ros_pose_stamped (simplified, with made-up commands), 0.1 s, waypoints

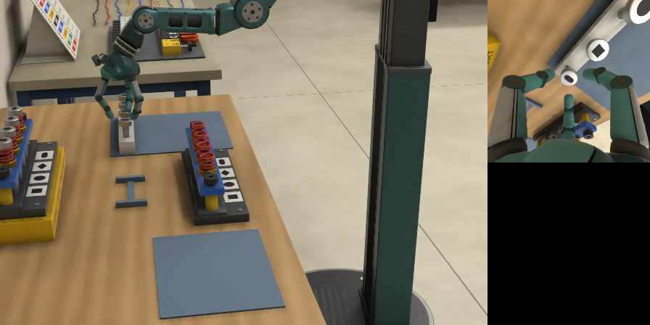R 606 117 947, 0 0 -100, -93 -36 0, 52, tips 0 -34 153, 30 17 152, -30 17 153. Base. Camera 270 2016 1627, 1 -92 -40, -100 -1 -1
pose: {position: {x: 0.6055, y: 0.1169, z: 0.9474}, orientation: {x: -0.823, y: 0.568, z: 0.002, w: 0.000}}
gripper: {position: 0.0525}
thumb: {thumb_x: 0.0000, thumb_y: -0.0345, thumb_z: 0.1525}
index: {index_x: 0.0302, index_y: 0.0174, index_z: 0.1523}
middle: {middle_x: -0.0297, middle_y: 0.0171, middle_z: 0.1527}
base: {forward: 0.0000, left: 0.0000, turn_left: 0.000}

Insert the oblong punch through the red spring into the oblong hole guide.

pose: {position: {x: 0.6049, y: 0.1171, z: 0.9437}, orientation: {x: -0.823, y: 0.567, z: -0.001, w: 0.001}}
gripper: {position: 0.0501}
thumb: {thumb_x: 0.0000, thumb_y: -0.0321, thumb_z: 0.1525}
index: {index_x: 0.0282, index_y: 0.0164, index_z: 0.1523}
middle: {middle_x: -0.0273, middle_y: 0.0158, middle_z: 0.1528}
base: {forward: 0.0003, left: 0.0000, turn_left: -0.001}
